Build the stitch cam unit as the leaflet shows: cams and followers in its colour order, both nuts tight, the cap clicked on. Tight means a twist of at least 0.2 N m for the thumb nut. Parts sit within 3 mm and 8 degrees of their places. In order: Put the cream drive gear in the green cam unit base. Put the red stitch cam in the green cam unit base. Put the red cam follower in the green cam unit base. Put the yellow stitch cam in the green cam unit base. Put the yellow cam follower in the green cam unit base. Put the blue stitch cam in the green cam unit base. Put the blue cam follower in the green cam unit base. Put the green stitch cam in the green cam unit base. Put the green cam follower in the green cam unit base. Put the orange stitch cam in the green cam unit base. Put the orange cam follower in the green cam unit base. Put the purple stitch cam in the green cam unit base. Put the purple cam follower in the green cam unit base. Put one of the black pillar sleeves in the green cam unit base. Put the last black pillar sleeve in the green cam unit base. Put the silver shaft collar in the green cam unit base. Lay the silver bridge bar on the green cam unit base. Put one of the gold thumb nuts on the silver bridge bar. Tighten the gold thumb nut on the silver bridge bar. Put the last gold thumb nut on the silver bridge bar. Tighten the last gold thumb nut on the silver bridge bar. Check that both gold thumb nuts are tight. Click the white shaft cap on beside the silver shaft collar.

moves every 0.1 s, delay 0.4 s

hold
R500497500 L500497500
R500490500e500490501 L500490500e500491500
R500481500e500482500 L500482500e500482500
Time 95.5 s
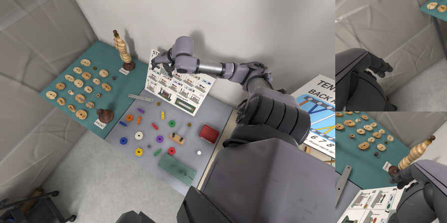C569 R493647364500600500414500551096t515488623i526605624m505606625r484606622l460602603e594614332 L356647198500600500586500450096t515512623i526395624m505394625r484394622l460398603e445634160 E441569

R500476500e500475501 L499476500e500476500
R500475500e501473502 L500475500e499476500
R500477500e500476501 L500477500e500477500
R500483500e498485496 L500483500e502480500
hold
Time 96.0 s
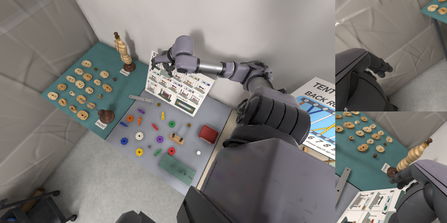C570 R491642367500600500415500553096t515488623i526605624m505606625r484606622l460602603e590610333 L350642204500600500585500448096t515512623i526395624m505394625r484394622l460398603e438630164 E441569

L500498500
hold
hold
L500499500
E501500
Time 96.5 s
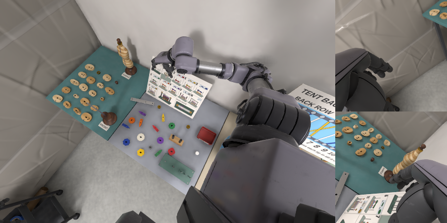C570 R492646366500600500414500551096t515488623i526605624m505606625r484606622l460602603e592613333 L355646200500600500586500449096t515512623i526395624m505394625r484394622l460398603e444632162 E441569

E511497
E531491
E558484
E586476
E613469
E636462
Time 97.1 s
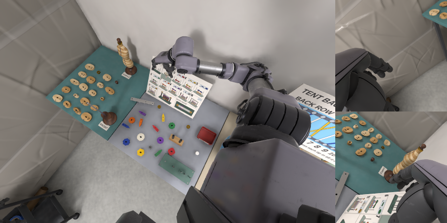C570 R493646366499600500414500551096t515488623i526605624m505606625r484606622l460602603e593612333 L355646200500600500586500449096t515512623i526395624m505394625r484394622l460398603e444632162 E442569

E655457
E671453
E680450
E681450
E679450
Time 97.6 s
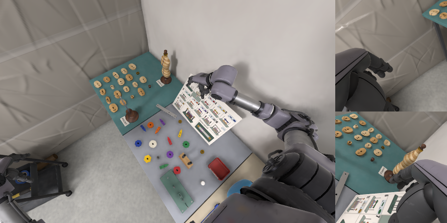C563 R535643361499600500439500580096t515488623i526605624m505606625r484606622l460602603e616609293 L346643259500600500561500421096t515512623i526395624m505394625r484394622l460398603e414629190 E467562

E672452
E657457
E636462
E612469
E585476
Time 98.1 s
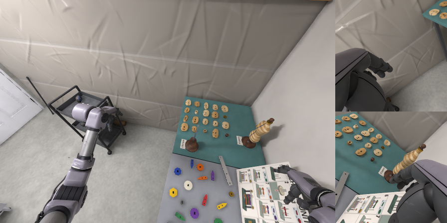C549 R617648276500600500524500597096t515488623i526605624m505606625r484606622l460602603e615614170 L419648359500600500476500403096t515512623i526395624m505394625r484394622l460398603e408634263 E519548

E556485
hold
hold
hold
hold
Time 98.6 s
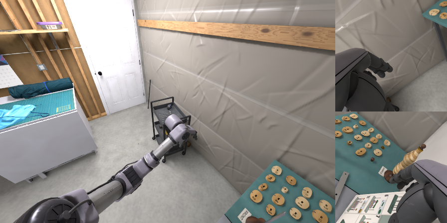C537 R621655178500600501584500554096t515488623i526605624m505606625r484606622l460602603e547622103 L534655376500600500416500445096t515512623i526395624m505394625r484394622l460398603e460642313 E559537

hold
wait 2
B500503501
B500511505
B500523511
B499536517
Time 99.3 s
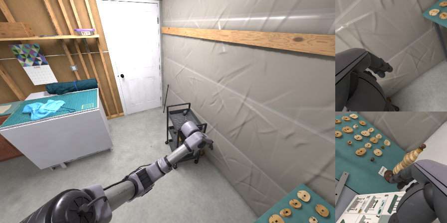C535 R614654164500600501590500543096t515488623i526605624m505606625r484606622l460602603e531621099 L553654370500600500410500457096t515512623i526395624m505394625r484394622l460398603e472641318 E565535

B499546521
B499555525
R500500501 B499562528
B498567531
B498570532
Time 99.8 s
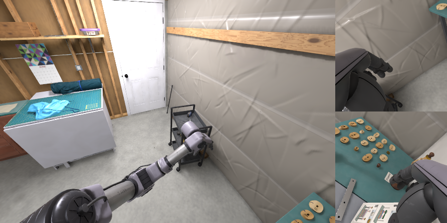C535 R612653167500600501590500544096t515488623i526605624m505606625r484606622l460602603e529619102 L549653373500600500410500456096t515512623i526395624m505394625r484394622l460398603e468639320 E565535

B498571533
B498568531
B498564530
B498559528
B499552524
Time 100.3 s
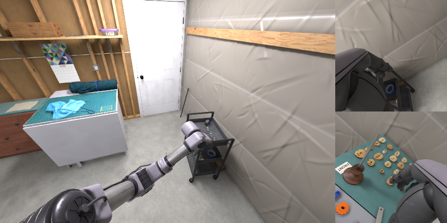C535 R611657169500600501590500543096t515488623i526605624m505606625r484606622l460602603e528623100 L550657376500600500410500456096t515512623i526395624m505394625r484394622l460398603e471643319 E565535

B499543520
B499533515
B500520509
B500509504
B502501505
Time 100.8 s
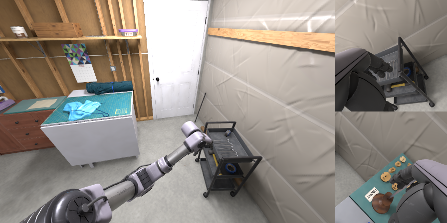C535 R612657169500600500590500544096t515488623i526605624m505606625r484606622l460602603e530623101 L550656375500600500410500456096t515512623i526395624m505394625r484394622l460398603e471643320 E565535

B503498511
B506497519
B509497527
B512497536
B515497544
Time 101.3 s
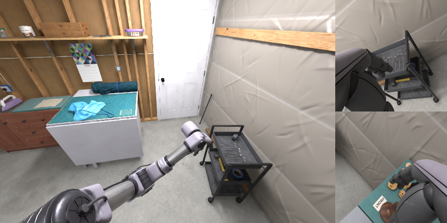C535 R614655162500600500591500542096t515488623i526605624m505606625r484606622l460602603e530622098 L555655369500600500410500457096t515512623i526395624m505394625r484394622l460398603e473641317 E565535

B517496551
B519495557
B520495563
B522494570
B524494573
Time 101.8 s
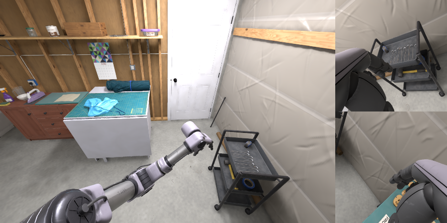C536 R613657165500600500590500544096t515488623i526605624m505606625r484606622l460602603e527624099 L550657372500600500410500456096t515512623i526395624m505394625r484394622l460398603e471643318 E565535

B526493578
B527493582
B528493586
B529494587
B530493589
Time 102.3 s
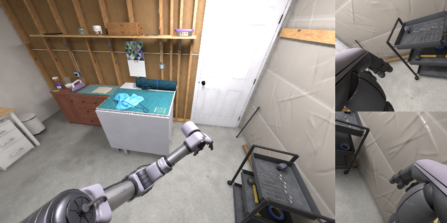C535 R617660169500600500589500545096t515488623i526605624m505606625r484606622l460602603e531627101 L551661375500600500411500455096t515512623i526395624m505394625r484394622l460398603e473647320 E565535

B530493590
B529493589
B528494586
B528493586
B527493582
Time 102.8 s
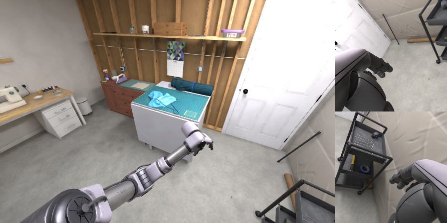C535 R618653166500600500589500546096t515488623i526605624m505606625r484606622l460602603e532620097 L552653371500600500411500454096t515512623i526395624m505394625r484394622l460398603e474639316 E565535

B526493578
B525494576
B523494570
B521495566
B519495560
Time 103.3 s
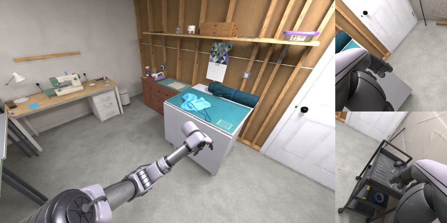C535 R617658169500600500589500546096t515488623i526605624m505606625r484606622l460602603e531625100 L550658374500600500411500454096t515512623i526395624m505394625r484394622l460398603e472644319 E565535

B517495553
B515496546
B513496538
B510497530
B507498522
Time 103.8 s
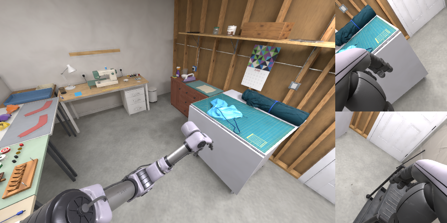C535 R611652163500600500590500543096t515488623i526605624m505606625r484606622l460602603e525619097 L550652370500600500410500457096t515512623i526395624m505394625r484394622l460398603e470638317 E565535

B504499514
hold
hold
hold
hold
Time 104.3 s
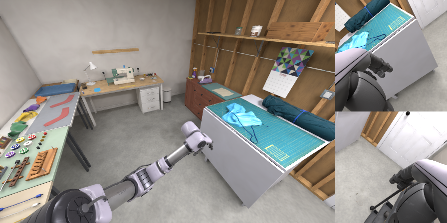C535 R610657163500600500591500542096t515488623i526605624m505606625r484606622l460602603e526624099 L551657370500600500410500457096t515512623i526395624m505394625r484394622l460398603e470644318 E565535

hold
B499500502
B497498507
B494496514
B490494521
B487493529
B484491536
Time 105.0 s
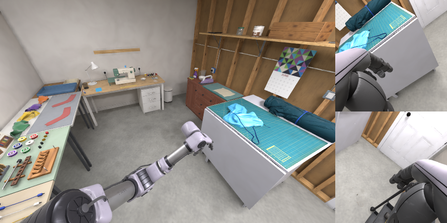C535 R610657163500600501591500542096t515488623i526605624m505606625r484606622l460602603e526624099 L551657370500600500409500458096t515512623i526395624m505394625r484394622l460398603e470644318 E565535

B481489543
B478488548
B475486555
B473484562
B471483565
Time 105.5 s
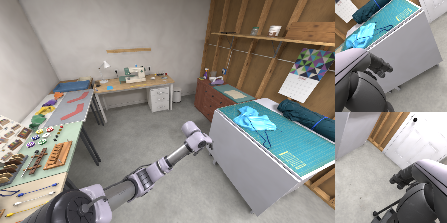C536 R612657162500600500590500543096t515488623i526605624m505606625r484606622l460602603e529624097 L550657368500600500410500456096t515512623i526395624m505394625r484394622l460398603e469643315 E565535

B469481571
B466479576
B465478579
B464478582
B463477585
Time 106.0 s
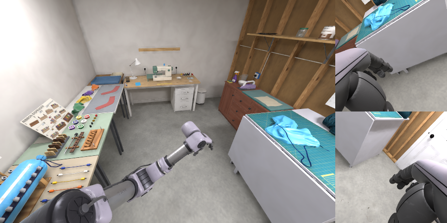C535 R613652166500600500589500546096t515488623i526605624m505606625r484606622l460602603e534619098 L544651370500600500412500453096t515512623i526395624m505394625r484394622l460398603e461638313 E565535

B462476588
B461475590
B461476589
B461476590
B461476589
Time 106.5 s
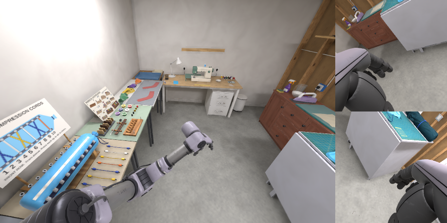C536 R614656166500600500589500546096t515488623i526605624m505606625r484606622l460602603e532623099 L547656371500600500411500454096t515512623i526395624m505394625r484394622l460398603e467642316 E565535

B461476588
B462476586
B463476586
B464477584
B465479579
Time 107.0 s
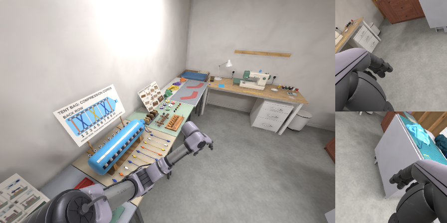C535 R614659164500600500589500545096t515488623i526605624m505606625r484606622l460602603e533626098 L549659370500600500411500455096t515512623i526395624m505394625r484394622l460398603e469645316 E565535

B466480575
B468481572
B471482565
B473484562
B475485556
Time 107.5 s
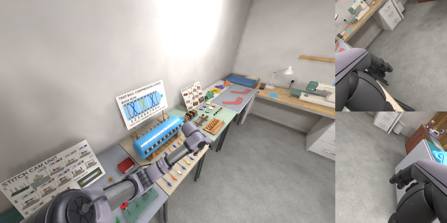C535 R612655166500600500590500543096t515488623i526605624m505606625r484606622l460602603e529622101 L550655373500600500410500456096t515512623i526395624m505394625r484394622l460398603e469641320 E565535

B478487550
B481489542
B484491536
B487493528
B490495522
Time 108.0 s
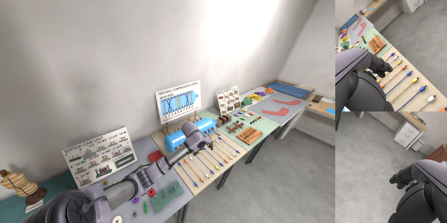C535 R614655166500600500590500544096t515488623i526605624m505606625r484606622l460602603e532622100 L550655372500600500411500455096t515512623i526395624m505394625r484394622l460398603e469642318 E565535

B494497514
B497498508
hold
hold
hold
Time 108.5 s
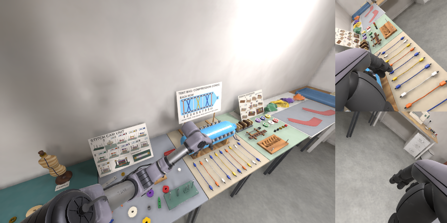C534 R611655163500600500591500542096t515488623i526605624m505606625r484606622l460602603e528622100 L554655371500600500409500458096t515512623i526395624m505394625r484394622l460398603e472641320 E565535

hold
hold
E491512
E471539
E447571
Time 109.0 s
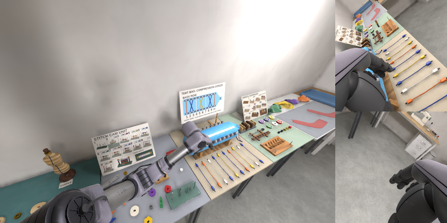C535 R614653167500600501591500542096t515488623i526605624m505606625r484606622l460602603e530620103 L554653374500600500410500457096t515512623i526395624m505394625r484394622l460398603e473640322 E565535

E431593
E430594
E447572
hold
hold
hold
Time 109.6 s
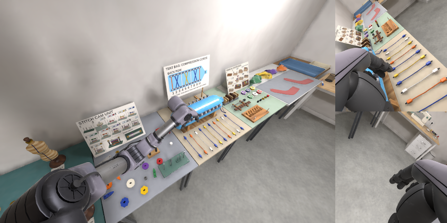C545 R621650174500600501584500554096t515488623i526605624m505606625r484606622l460602603e547617100 L535650372500600500416500446096t515512623i526395624m505394625r484394622l460398603e461636309 E556548

hold
hold
hold
hold
hold
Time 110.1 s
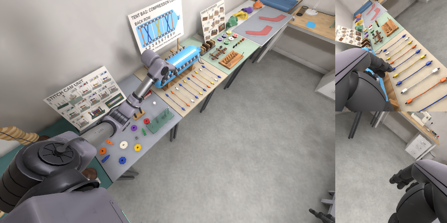C562 R631650206500600501571500570096t515488623i526605624m505606625r484606622l460602603e574616117 L505650381500600500429500429096t515512623i526395624m505394625r484394622l460398603e446636304 E545562

Lr501511501l500502501
Lr504542494l505524507
Lr505563467l511553495
Lr503550447l512560467
Lr501521458l507537454
Lr500503480l501510466
Lr500501493l499498485
Lr500500495l500499494
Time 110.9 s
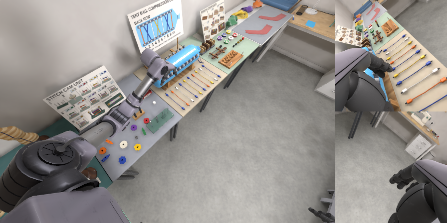C563 R631650206500600501571500571096t515488623i526605624m505606625r484606622l460602603e574616118 L505650381500600500429500429096t515512623i526395624m505394625r489451602l469440606e446636304 E545562

L498502498500502500500
L496505496500505500500
L492509492500509500500t500498500i500501500m500501500
L490512489500513500500t500493502i500503501m500504500r500500498l500500498
L487515487500515500500t500498501i500502501m500501500r500500499l500500499
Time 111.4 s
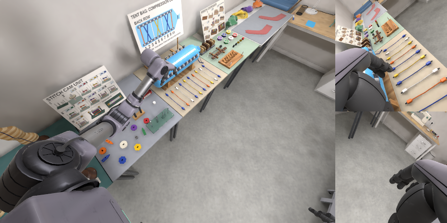C563 R631650206500600501571500571096t515488623i526605624m505606625r484606622l460602603e574616118 L505650381500600500429500430096t515512623i526395624m505394625r489460567l473462560e445636304 E545562

L486516487500516500500t500499501i500502501m500502500
L485515486499516500500r500500501l500500501
L486515486499516499500i500499500m500501500
L486515486500516499500t500499500i500499500
L487516487500516500500t500494501i500501500m500503500r500500499l500500499
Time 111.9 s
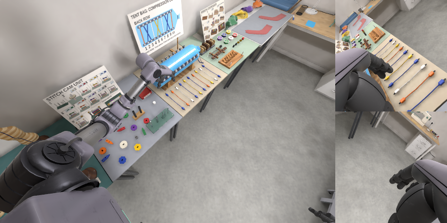C563 R631650206500600501571500571096t515488623i526605624m505606625r484606622l460602603e574616117 L499656375499600500415500447096t515509624i526397625m505396625r489460565l473462559e433636303 E545562

L486516487499516500500t500499500i500501500m500502500r500501500l500501500
L485516487499516500500t500499500m500501500r500500501l500501500
L485516487500516500500t500494501i500502501m500503501r500500499l500500499
L486516486500516500500t500499500i500502500m500502500r500499500l500499500
L489514487499514500500t500499500i500501500m500501500
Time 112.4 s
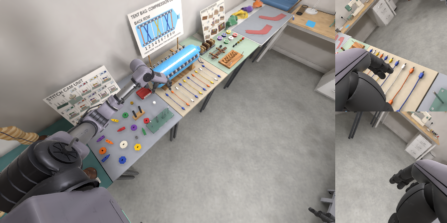C563 R631650206500600501571500571096t515488623i526605624m505606625r484606622l460602603e574616117 L492664368500600500404500473091t515505625i525399626m505399625r489460566l473462559e419633302 E545562

L491510490499511500500t500495501i500503501m500502500r500500499l500500499
L495506495500507499500t500502500i500497499m500501500r500500501l500500501
L497503498i500497498l500500501
Lt500504499r500500501l500500501
Li500497498
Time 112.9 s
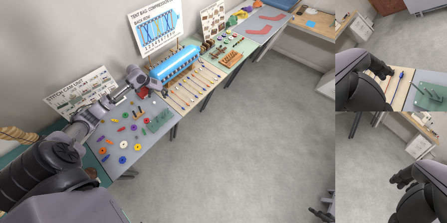C563 R631650206500600501571500571096t515488623i526605624m505606625r484606622l460602603e574616118 L486671362500600500400500498085t515502625i525404627m505401626r489460566l473462559e412631301 E545562

hold
L499500499500502500500i500496498
L497502496500505500500t500496501i501494499m500502500r500500499
L494504493500509501500t500489501i500497499m500505500r500500497l500500498
L492506491500513501500t500499500i500496499m500501500r500501500l500500499
L491506490500516500500i500501499r500500501l500500501
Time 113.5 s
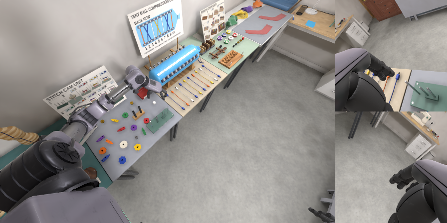C563 R631650206500600501571500571096t515488623i526605624m505606625r484606622l460602603e574616118 L485672361500600500400500502086t515505625i525405627m505402626r489460566l473462560e411630301 E545562

L490506489499517500500t500505499i500502499l500500501
L490506489499516500500
L490506489500516500500t500499500i500498500m500501500
L490506489500516500500t500492501i500501501m500505500r500500498l500500499
L490505489500516500500t500499500i500501500m500501500r500500499l500501500
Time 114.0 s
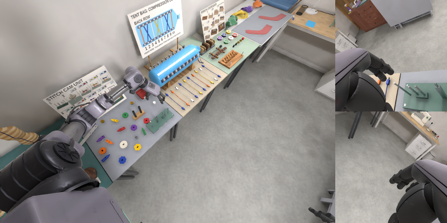C563 R631650206500600501571500571096t515488623i526605624m505606625r484606622l460602603e574616118 L481675356500600500403500525084t515502625i525403626m505404626r489460566l473462560e409629302 E545562

L492505491500514500500t500495501i500505500m500502500r500500499l500500499
L494504493499511500500t500503499i500498499m500499500r500500501l500500501
L497503495499507500500i500501500m500499500
Lt500499500i500501500m500502500l500500501
Lt500502500i500502500m500499500
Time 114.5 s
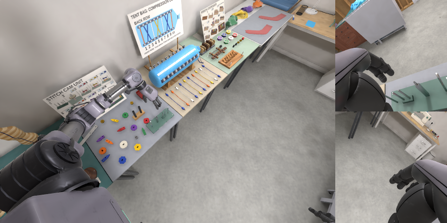C563 R631650206500600501571500571096t515488623i526605624m505606625r484606622l460602603e574616118 L477677352500600501412500548079t515499625i525404626m505406626r489460565l473463559e408628302 E545562

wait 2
L496501496
L490503490500502500500t500501500
L481505482500504500500t500499500i500501500m500501500
L474505475500505500500t500494501i500503501m500503500r500500499l500500498
L469506470500506500500t501500500i500501500m500501500r500500501l500500499
